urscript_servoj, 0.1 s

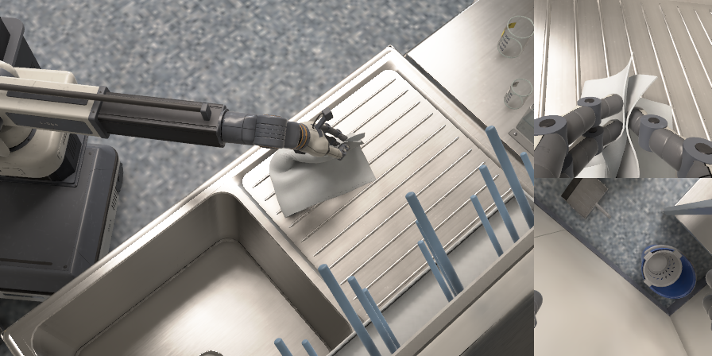R joints -18 109 225 0 -109 -72, 629 23 1023, 0 0 -100, 0 100 0, 126, tips 0 -75 146, 12 74 147, -12 74 147. L joints 83 98 250 -26 -59 140, 55 991 981, -30 66 -69, 82 55 17, 0, tips 0 11 147, 12 -7 147, -12 -6 148. Torso joints 548. Camera 808 888 2418, -41 -4 -91, -9 100 0
servoj([-0.3207, 1.9025, 0.225, -0.0003, -1.9035, -1.2501]) # right
rq_move(0) # right
set_thumb([0.000, -0.075, 0.146]) # right
set_index([0.012, 0.074, 0.147]) # right
set_middle([-0.012, 0.074, 0.147]) # right
servoj([1.4550, 1.7105, 0.250, -0.4484, -1.0259, 2.4515]) # left
rq_move(255) # left
set_thumb([0.000, 0.011, 0.147]) # left
set_index([0.012, -0.007, 0.147]) # left
set_middle([-0.012, -0.006, 0.148]) # left
set_torso([0.548])

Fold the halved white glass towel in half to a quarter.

servoj([1.4525, 1.7074, 0.251, -0.4544, -1.0216, 2.4564]) # left
set_thumb([0.000, 0.000, 0.142]) # left
set_index([0.012, 0.000, 0.144]) # left
set_middle([-0.012, 0.003, 0.144]) # left
